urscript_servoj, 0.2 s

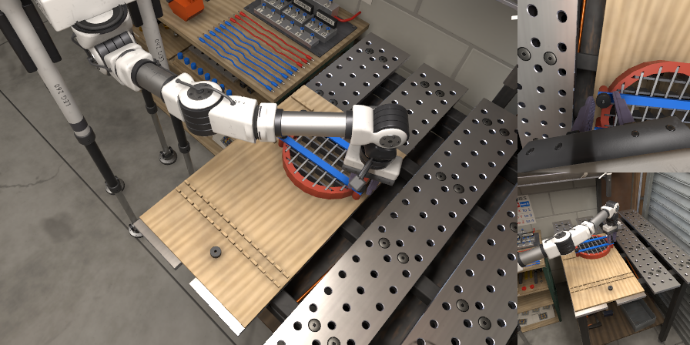R joints -4 101 -91 42 -83 98 104, 864 289 63, 0 0 -100, -85 -53 0, 33. Torso joints 639. Base. Camera 1077 -176 859, -41 32 -85, 60 80 1
servoj([-0.0651, 1.7551, -1.5803, 0.7276, -1.4403, 1.7035, 1.8147])
rq_move(179)
set_torso([0.639])
set_base([0.000, 0.000, 0.0000])

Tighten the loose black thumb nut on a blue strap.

servoj([-0.0647, 1.7514, -1.5707, 0.7285, -1.4507, 1.7069, 1.2836])
set_base([0.000, 0.000, -0.0001])
